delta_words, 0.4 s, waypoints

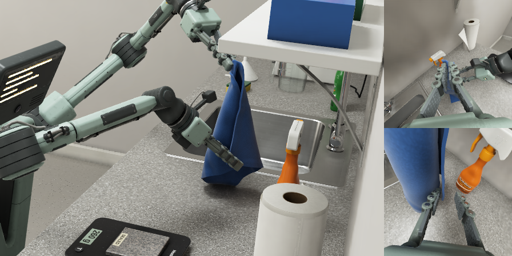R 134 592 1337, 72 64 27, 35 1 -94, 37. L 115 382 1417, 52 50 -69, -80 0 -60, 3. Camera 1623, 3 36 93, 100 -7 0

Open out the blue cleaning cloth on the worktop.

R right 7 down 3 tipaway 0 close 1 L right 0 tipaway 0 close 3
